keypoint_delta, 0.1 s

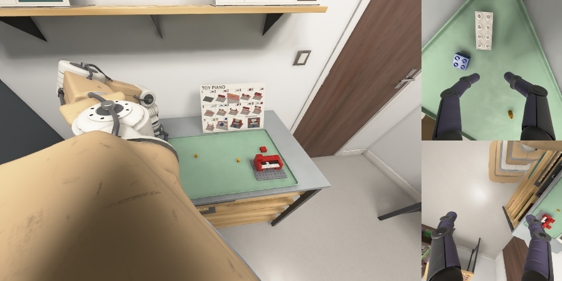R 335 195 -108, 0 100 0, -53 0 85, 126, tips 0 -74 146, 0 74 147. L -273 585 520, 1 100 0, 44 0 90, 45, tips 0 31 146, 0 -30 147. Base. Head 58 46. Camera 651, 0 72 70, 100 0 0

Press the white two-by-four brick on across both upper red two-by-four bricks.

R500500500 L456509512503500505493501500t500500500i500500500 B500500500
